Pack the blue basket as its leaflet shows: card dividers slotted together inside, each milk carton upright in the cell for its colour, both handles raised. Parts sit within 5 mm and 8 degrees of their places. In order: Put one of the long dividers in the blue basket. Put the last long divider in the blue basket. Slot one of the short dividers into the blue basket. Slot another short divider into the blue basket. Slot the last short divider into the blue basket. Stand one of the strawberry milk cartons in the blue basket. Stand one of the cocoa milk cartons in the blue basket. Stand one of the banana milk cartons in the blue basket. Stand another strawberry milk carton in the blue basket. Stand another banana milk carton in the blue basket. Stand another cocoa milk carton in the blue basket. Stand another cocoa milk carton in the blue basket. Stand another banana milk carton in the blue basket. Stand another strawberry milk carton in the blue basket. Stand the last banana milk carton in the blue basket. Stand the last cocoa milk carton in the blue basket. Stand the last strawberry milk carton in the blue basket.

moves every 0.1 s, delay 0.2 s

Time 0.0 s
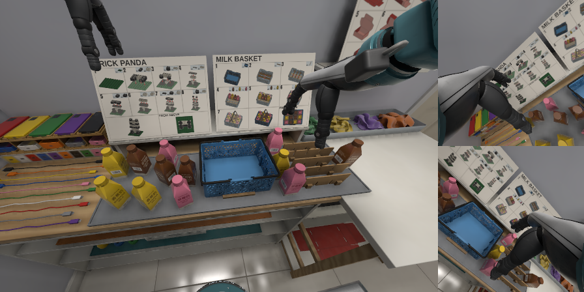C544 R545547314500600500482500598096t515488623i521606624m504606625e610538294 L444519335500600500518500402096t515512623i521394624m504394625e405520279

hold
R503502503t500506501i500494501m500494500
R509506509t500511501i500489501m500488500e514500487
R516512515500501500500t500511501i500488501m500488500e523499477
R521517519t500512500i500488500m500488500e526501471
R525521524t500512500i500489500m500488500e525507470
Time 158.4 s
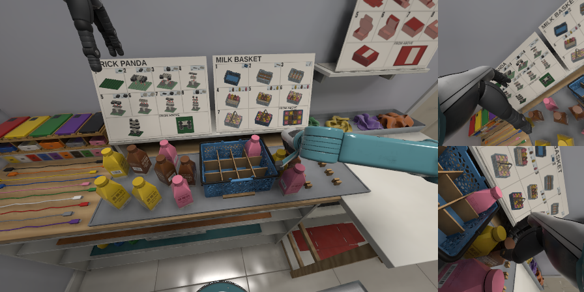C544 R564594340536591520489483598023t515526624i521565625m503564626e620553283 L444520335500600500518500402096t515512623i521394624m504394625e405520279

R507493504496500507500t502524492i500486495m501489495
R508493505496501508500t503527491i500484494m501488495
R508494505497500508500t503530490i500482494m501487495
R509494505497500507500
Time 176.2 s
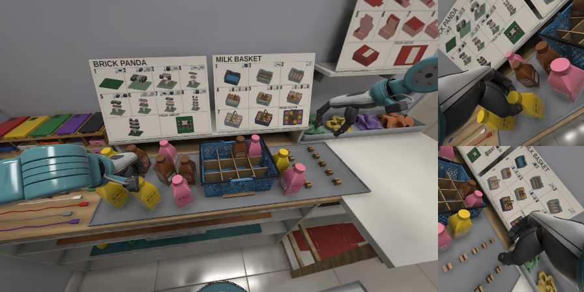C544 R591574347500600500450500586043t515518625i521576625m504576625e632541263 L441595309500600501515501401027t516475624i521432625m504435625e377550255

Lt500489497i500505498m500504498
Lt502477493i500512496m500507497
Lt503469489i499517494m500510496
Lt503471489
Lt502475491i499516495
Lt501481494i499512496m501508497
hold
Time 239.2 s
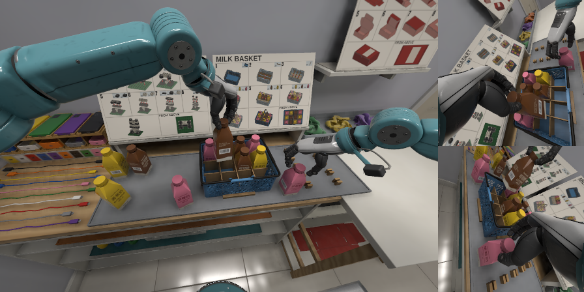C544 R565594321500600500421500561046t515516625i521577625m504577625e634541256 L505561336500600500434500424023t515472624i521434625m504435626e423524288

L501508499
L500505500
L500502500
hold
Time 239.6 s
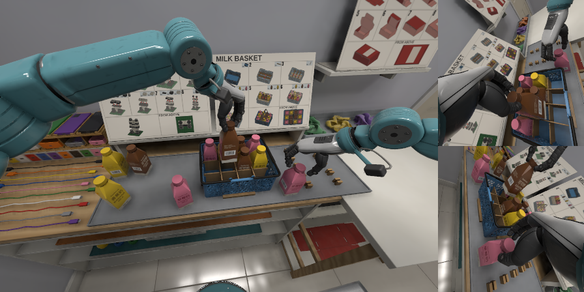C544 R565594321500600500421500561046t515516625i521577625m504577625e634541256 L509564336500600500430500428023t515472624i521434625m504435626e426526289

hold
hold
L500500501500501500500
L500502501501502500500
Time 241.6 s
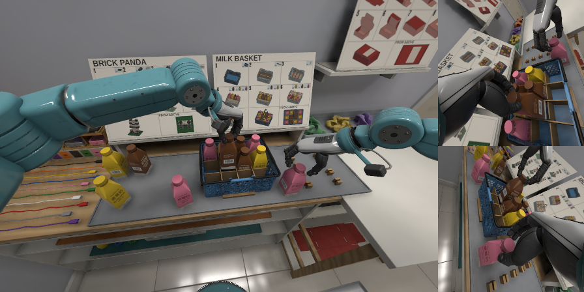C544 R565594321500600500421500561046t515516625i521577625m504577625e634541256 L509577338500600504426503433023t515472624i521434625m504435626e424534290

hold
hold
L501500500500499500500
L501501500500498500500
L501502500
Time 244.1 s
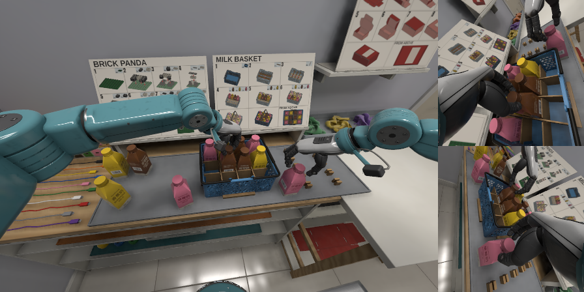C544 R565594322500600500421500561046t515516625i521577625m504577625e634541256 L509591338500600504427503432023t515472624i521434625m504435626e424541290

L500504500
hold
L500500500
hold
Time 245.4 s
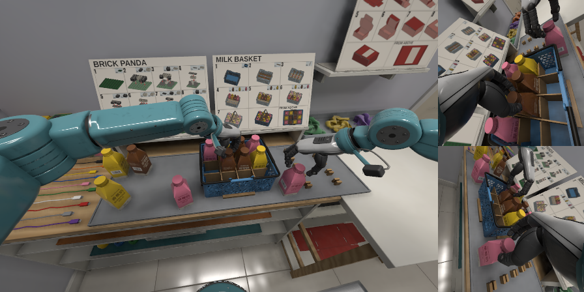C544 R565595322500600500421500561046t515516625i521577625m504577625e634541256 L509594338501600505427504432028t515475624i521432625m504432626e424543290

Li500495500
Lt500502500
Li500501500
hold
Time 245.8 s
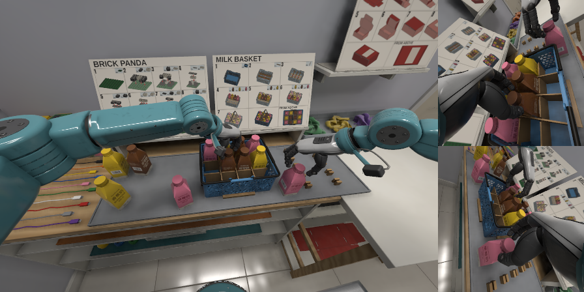C544 R565595322500600500421500561046t515516625i521577625m504577625e634541256 L509594338500600505427504432044t515482624i521423625m504424625e424543290

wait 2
L500492500t500501500i500498500m500499500
L500482500
L498472500
L494469498500499500500e495480498
L482475493499493500500e483481494
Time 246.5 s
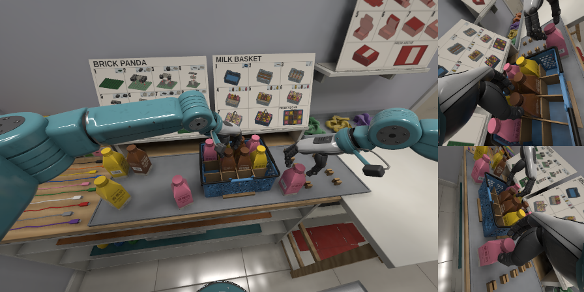C544 R565595322500600500421500561046t515516625i521577625m504577625e634541256 L509590338501600505427504432046t515483624i521423625m504423625e424542290

L468486487499487500500e472487490
L457494485499484500500e463493486
L451498485499483500500e460495483
L449500485499483500500e460497480
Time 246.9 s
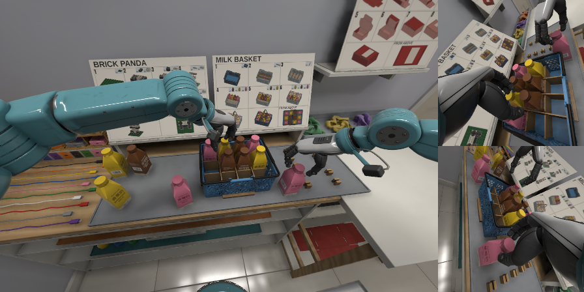C544 R564595322500600500421500561046t515516625i521577625m504577625e633541256 L502580336500600505434504425046t515484624i521422625m504423625e417535288

L449499485499483500500e461497477
L448499484499483500500e463498474
L447501484499483500500e464500472
L447501485498483500500e466500470
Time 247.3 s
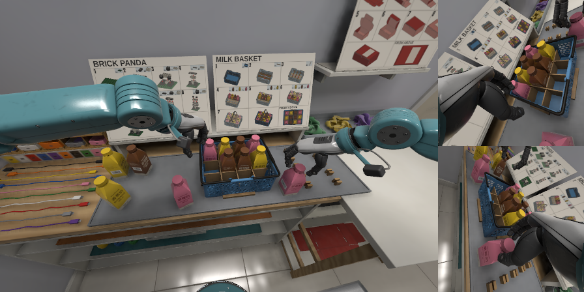C544 R565594322500600500421500561046t515516625i521577625m504577625e634541256 L481579329500600504455504411046t515484624i521422625m504423625e400533280

L449502486498483500500e469501470
L451500486499483500500e473501469
L451501486499482500500e475502468
L451501487499482500500e477502467
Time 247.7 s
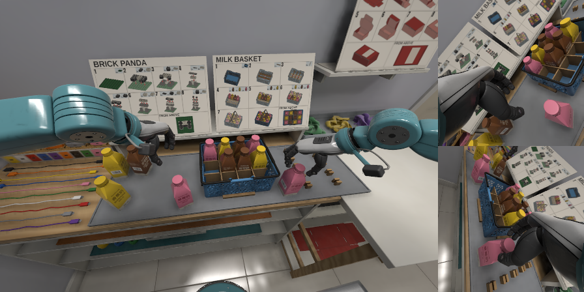C544 R565594322500600500421500561046t515516625i521577625m504577625e634541256 L458579323500600503478503402046t515484624i521422625m504423625e386533267

L451503488499483500500e480503467
L450501488499483500500
L449500486499483500500
L452503486499483500500
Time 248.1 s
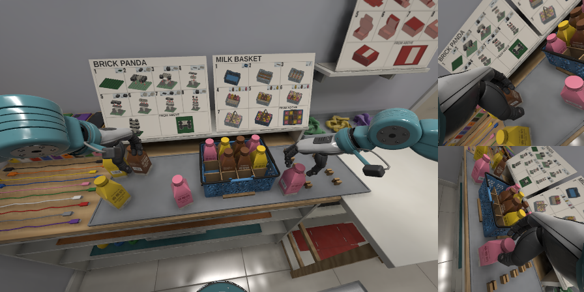C544 R565594321500600500421500561046t515516625i521577625m504577625e634541256 L437580317500600502504502400046t515484624i521422625m504423625e375535253

L458507488499484500500
L473516492499490500500
L487523496
L496523499
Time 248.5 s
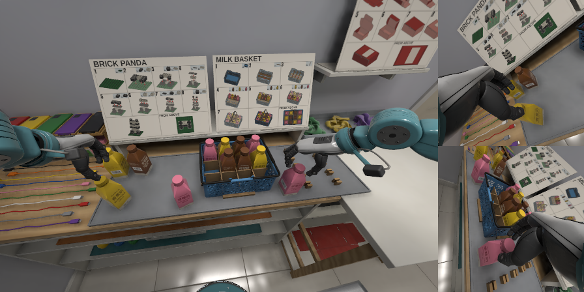C544 R565594322500600500421500561046t515516625i521577625m504577625e634541256 L417581311501600501528501404046t515484624i521422625m504423625e369537238

L498518501
L499512501
L499508500
L500506500
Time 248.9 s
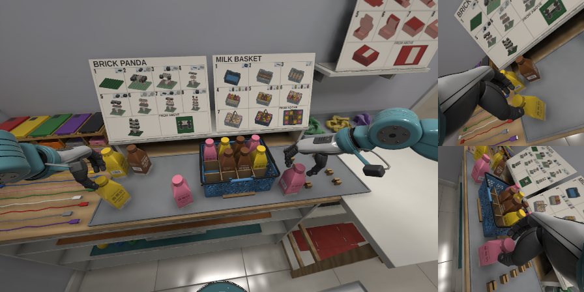C544 R565594322500600500421500561046t515516625i521577625m504577625e634541256 L414590310501600500531500405046t515484624i521422625m504423625e368541235

L500507500
L500506500
L500505499
L500503499
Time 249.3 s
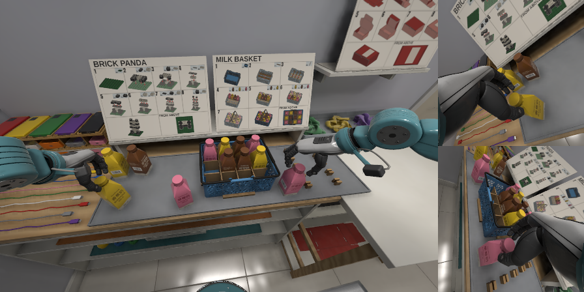C544 R565594322500600500421500561046t515516625i521577625m504577625e634541256 L413593310501600500531500405046t515484624i521422625m504423625e368542235

hold
hold
Lt500497500i500502500m500503500
Lt500495500i500505500m500505500
Lt500495500
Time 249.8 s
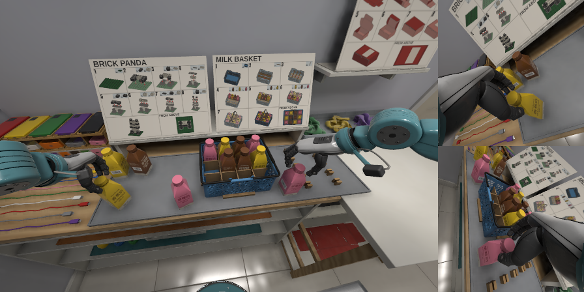C544 R565594322500600500421500561046t515516625i521577625m504577625e634541256 L413595310501600501531500405046t515484624i521422625m504423625e368542235

Lt500495500i500505500m500505500
Lt500496500i500504500m500505500
Lt500496500i500504500m500505500
Lt500496500i500504500m500505500
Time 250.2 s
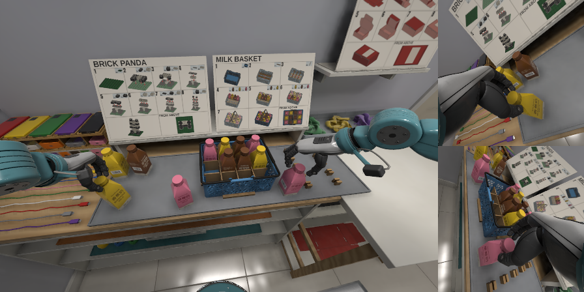C544 R565594322500600500421500561046t515516625i521577625m504577625e634541256 L413595310501600501531500405035t515478624i521428625m504429625e368542235

Lt500496500i500504500m500505500
Lt500495500i500504500m500505500
Lt500501500i500504500m500502500
Lt501489497i500506498m501503498
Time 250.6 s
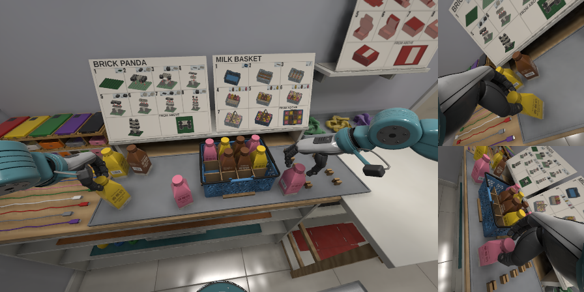C544 R565594322500600500421500561046t515516625i521577625m504577625e634541256 L413595310501600501531500405026t515475625i521433625m504435626e368542235

Lt502478493i499512496m501506497
L500500500t503469488i499517494m501509496
Lt503471489
Li499518494m500511496
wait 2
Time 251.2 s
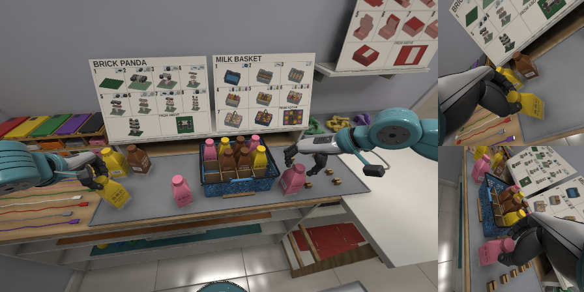C544 R565594322500600500421500561046t515516625i521577625m504577625e634541256 L413595310500600501531501405023t516472624i521434625m504434625e368542235

L500495500t502476492i499516495m501509497
L500490500t501481494i499513496m501508497
L500483500t501479494i499514496e501491501
L501478500t502476492i499516495m501509497
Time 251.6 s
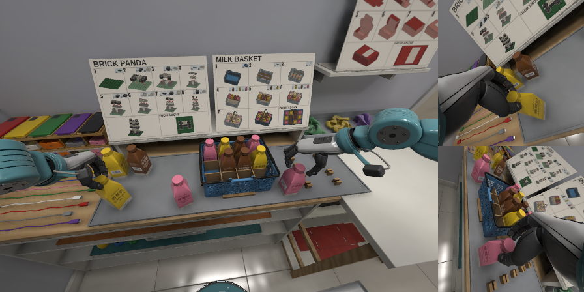C544 R565594322500600500421500561046t515516625i521577625m504577625e634541256 L413594310500600501531500405023t516472624i521434625m503435625e368542235

L500473500t502473490i499517494m501510496
L500470500t503472490i499518494
L500470499
L500470499
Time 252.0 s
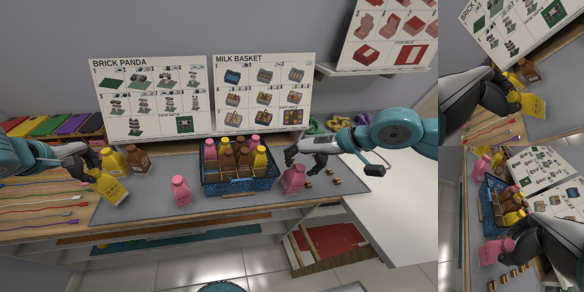C544 R565594321500600500421500561046t515516625i521577625m504577625e634541256 L413584310501600501531500405023t515472624i521434625m504435625e368538234

L499471499
L499471500
L500471500
L501471500
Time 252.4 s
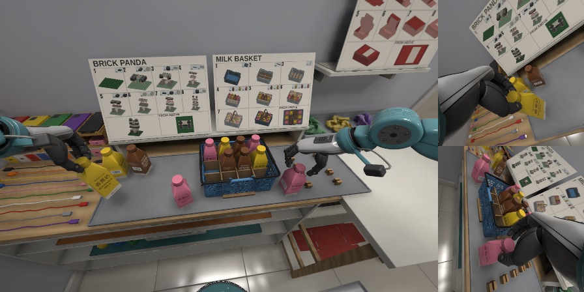C544 R565594321500600500421500561046t515516625i521577625m504577625e634541256 L413572310501600501531500405023t515472624i522434625m504435625e368535235

L502475500
L501479500e503489504
L500484501
L500488501
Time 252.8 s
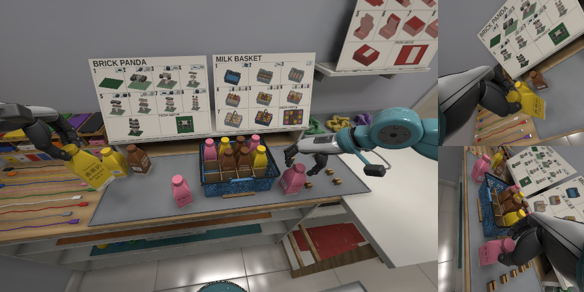C544 R565594321500600500421500561046t515516625i521577625m504577625e634541256 L413561310501600500531500405023t515472624i522434625m504435625e369531236

L504494502500501500500
L508497504500503500500
L513499505500505500500
L518499506500507500500
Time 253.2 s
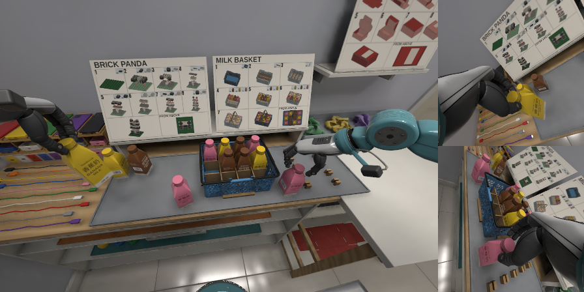C544 R564595322500600500421500561046t515516625i521577625m504577625e634541256 L414558311501600501530500405023t515472624i522434625m504435625e370530238

L522499507500508500500
L524500507500508500500
L524500507500509500500
Re500501500 L524500506500509500500e507495514
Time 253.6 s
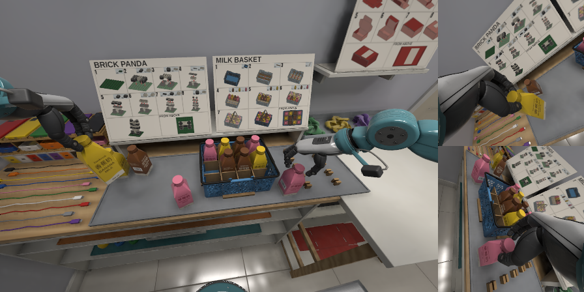C544 R564595322500600500421500561046t515516625i521577625m504577625e634541256 L422558313500600500520500402023t515472624i522434625m504435625e372529243

L524501507500509500500e508494514
L524501508501509500500
L524499508500509500500
L524497508500509499500
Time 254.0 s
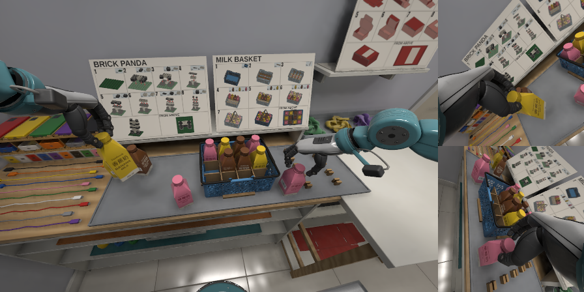C544 R565595322500600500421500561046t515516625i521577625m504577625e634541256 L433558316500600500507500400023t515472624i522434625m504435625e375526249

L524498507500509499500
L524499506500509500500
L524499506501509500500
L525499507501509500500
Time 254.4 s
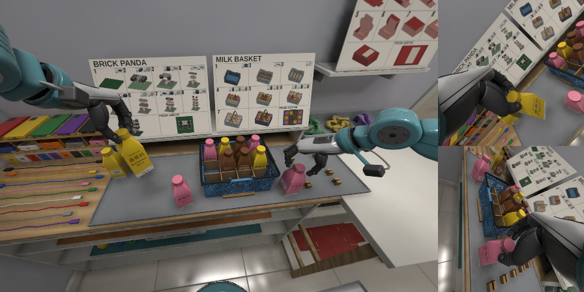C544 R565594322500600500421500561046t515516625i521577625m504577625e634541256 L442557319501600500495500400023t515472624i522434625m504435625e379525256

L524499507500509500500
L523498507500509499500e512496513
L522498507500509499500
L523499507500509500500
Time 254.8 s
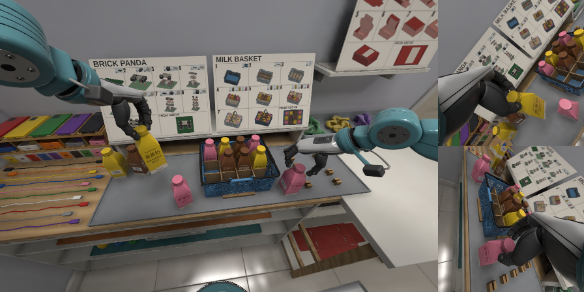C544 R565594322500600500421500561046t515516625i521577625m504577625e634541256 L453557322500600500480500402022t515472624i522434625m504435625e384525263

L524500507500509500500
L524499508501509500500
L523499508501509500500
L524499509500509499500
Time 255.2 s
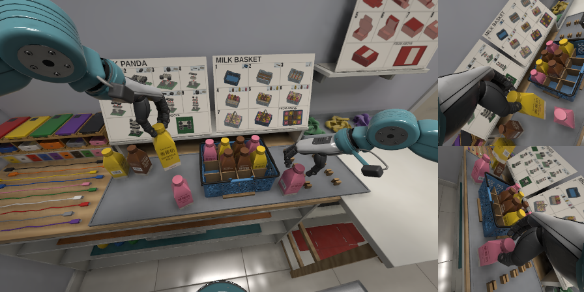C544 R564595322500600500421500561046t515516625i521577625m504577625e634541256 L463558326501600500468500405022t515472624i522434625m504435625e390524269

L524499509500509499500
L524500508500509500500
L525500508500509500500e518496512
L525499508501509500500e519497512
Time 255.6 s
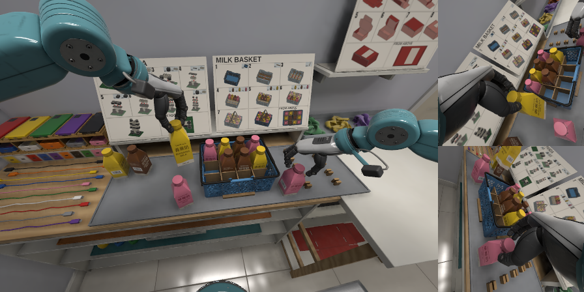C544 R564595322500600500421500561046t515516625i521577625m504577625e634541256 L473558329501600500455500411022t515472624i522434625m504435625e397525275

L525498508501509500500e519500512
L525499507500509499500e520502512
L524500508500509499500i499519493m501511495
L522501507501508500500
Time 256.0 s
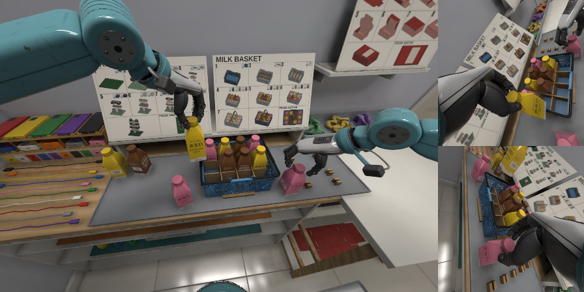C544 R565594322500600500421500561046t515516625i521577625m504577625e634541256 L484557333501600500444500417022t515472624i522434625m504435625e405524280

L514502504500505500500
hold
hold
hold
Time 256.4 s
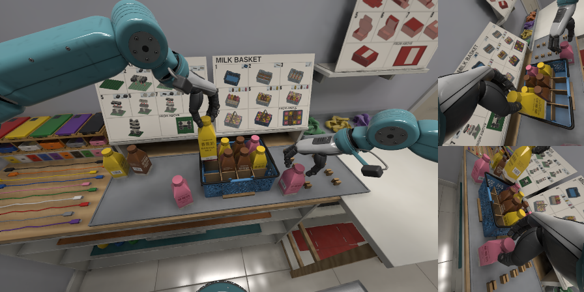C544 R564595322500600500421500561046t515516625i521577625m504577625e633541256 L491559335501600500436500423022t515472624i523434625m504435625e412526284

L504504501501501500500
L508510502500503500500
L506514502
L502515501500501500500
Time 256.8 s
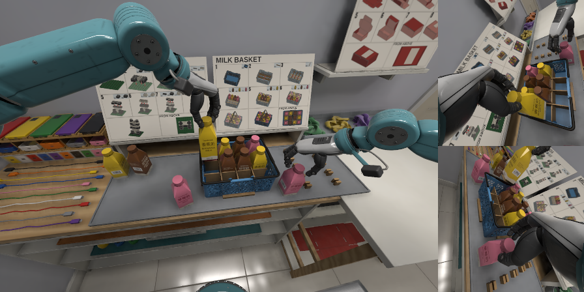C544 R564595322500600500421500561046t515516625i521577625m504577625e634541256 L492560336501600500435501424022t515472624i523434625m504435625e412526285

L500512499
L500508498
L500504499
hold
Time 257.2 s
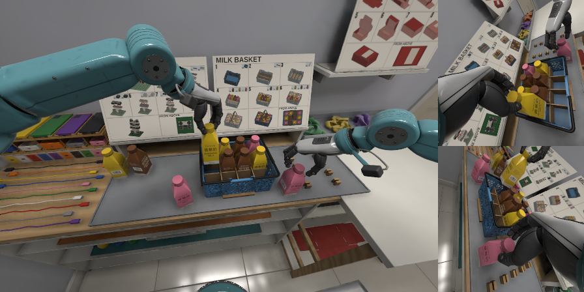C544 R564595322500600500421500561046t515516625i521577625m504577625e634541256 L494566336501600500434501425022t515472624i523434625m504435625e413530286

Lt504472490
hold
hold
L500500500
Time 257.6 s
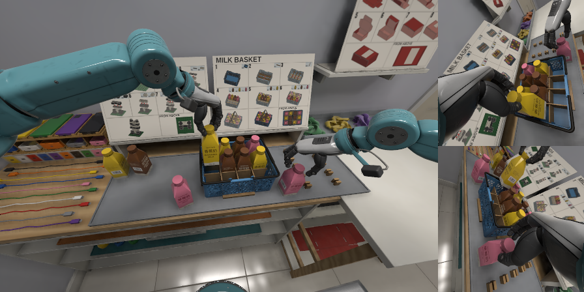C544 R564595322500600500421500561046t515516625i521577625m504577625e634541256 L493566336501600500434501425022t516472624i523434625m504435625e412530286

L500501501501499501500
L500503501501498501500
L501504501502498501500
L501505501502497501500
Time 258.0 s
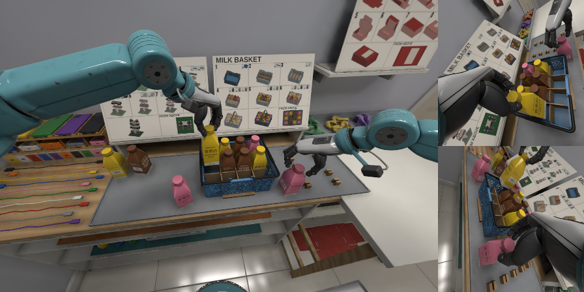C544 R564595322500600500421500561046t515516625i521577625m504577625e634541256 L493567336500600501435501424022t516472624i523434625m504435625e412530286

L502506501502497501500
L501508501
L500509501
L499509500500500501500e499501500
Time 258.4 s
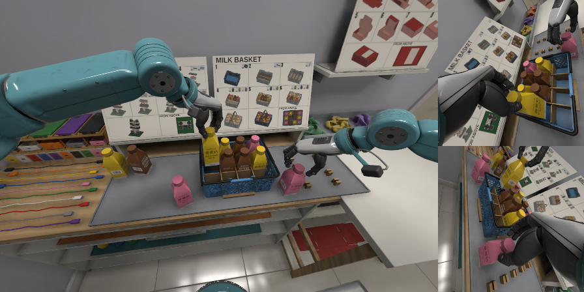C544 R564595322500600500421500561046t515516625i521577625m504577625e634541256 L494570337499600504438502422022t516472624i523434625m504435625e413531286

L499509500e499501500
L500509500e499503500
L500509500e499504500
L500508499
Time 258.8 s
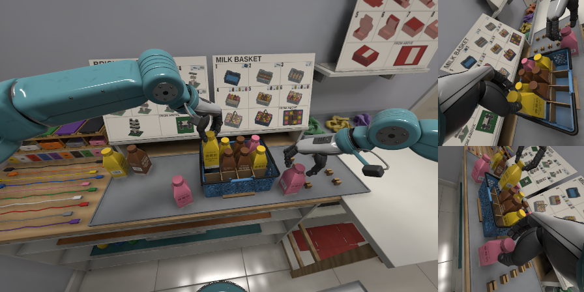C544 R564595322500600500421500561046t515516625i521577625m504577625e634541256 L494574337498600504438502422022t516472624i523434625m504435625e413532286

L500507499
L500505500
L500503500
hold
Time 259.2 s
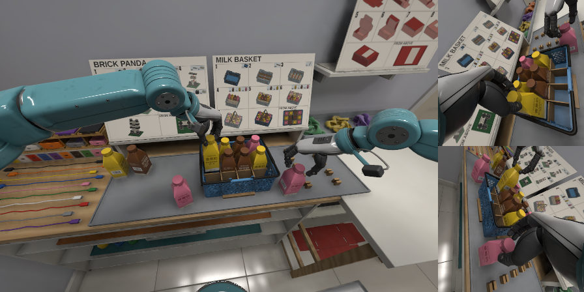C544 R565595322500600500421500561046t515516625i521577625m504577625e634541256 L494577336498600504438501422022t516472624i523434625m504435625e412533286

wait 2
L501500500500501500500
L502502500501502500500
L502504500
L501504500500501500500
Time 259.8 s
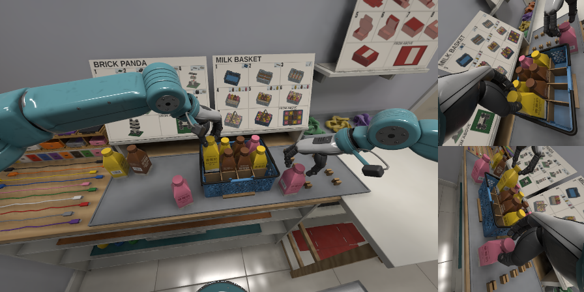C544 R564595322500600500421500561046t515516625i521577625m504577625e634541256 L494578337498600504437502422022t516472624i523434625m504435625e412534286

L500504500
L500504500
L500504500
L500503500
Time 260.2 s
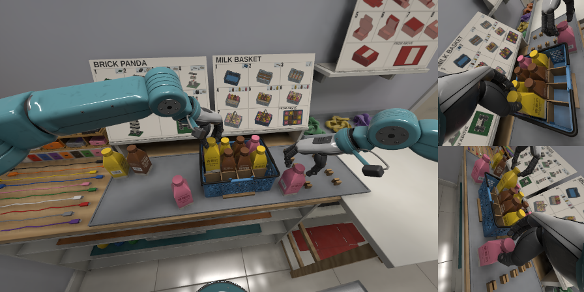C544 R564595322500600500421500561046t515516625i521577625m504577625e634541256 L494580337498600504436502423022t516472624i523434625m504435625e413535286

hold
hold
hold
L500501500
